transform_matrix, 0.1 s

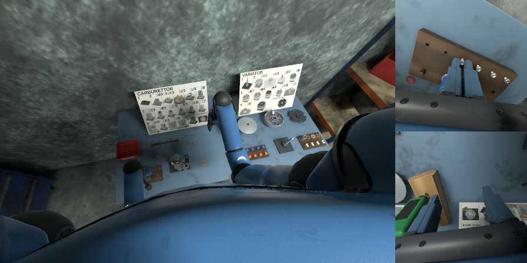R 479 -195 194, 0 0 -100, -20 98 0, 70. L 311 234 39, 0 0 -100, -27 96 0, 8. Base. Camera 93 -12 930, 45 -9 -89, -20 -98 0
right matrix: -0.979 -0.205 -0.001 0.479 -0.205 0.979 0.001 -0.195 0.001 0.001 -1.000 0.194; gripper: 0.070
left matrix: -0.963 -0.269 0.000 0.311 -0.269 0.963 0.003 0.234 -0.001 0.002 -1.000 0.039; gripper: 0.008
base: 0.000 0.000 0.000

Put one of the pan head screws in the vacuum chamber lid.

left matrix: -0.963 -0.269 0.000 0.311 -0.269 0.963 0.002 0.234 -0.001 0.002 -1.000 0.047; gripper: 0.000
